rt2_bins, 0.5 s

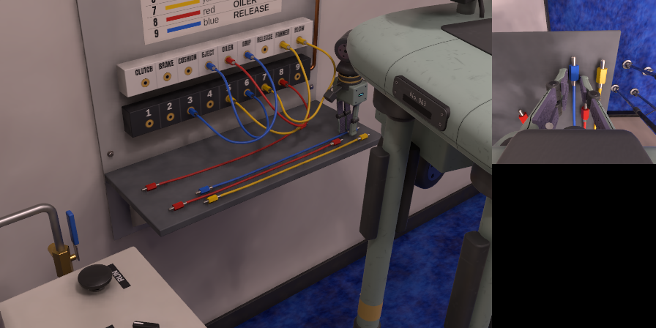R 699 -139 822, 2 -8 -100, -97 -24 0, 20. Base. Camera -605 657 1637, 80 -30 -53, -35 -94 -1

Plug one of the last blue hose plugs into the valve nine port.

0 128 128 126 127 129 128 213 128 128 128
